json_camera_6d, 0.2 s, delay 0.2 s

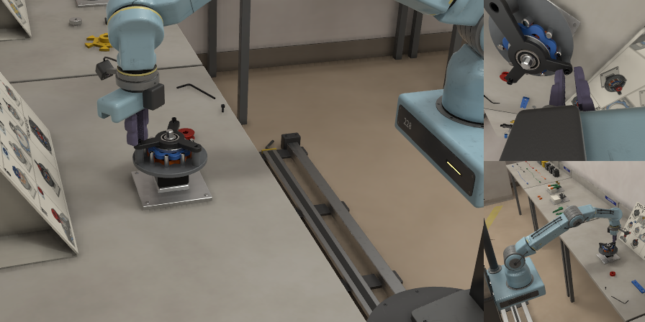R -169 -46 1336, -2 87 49, -55 40 -73, 14. Base. Camera 743, 2 -87 -49
{"arm": {"position": [-0.169, -0.046, 1.336], "rotation": [0.834, 0.286, -0.471, -0.551, 0.400, -0.732], "gripper": 0.014}, "base": [0.000, 0.000, 0.000]}

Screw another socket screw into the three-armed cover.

{"arm": {"position": [-0.169, -0.046, 1.336], "rotation": [0.831, 0.289, -0.475, -0.556, 0.399, -0.729], "gripper": 0.004}, "base": [0.000, 0.000, 0.000]}
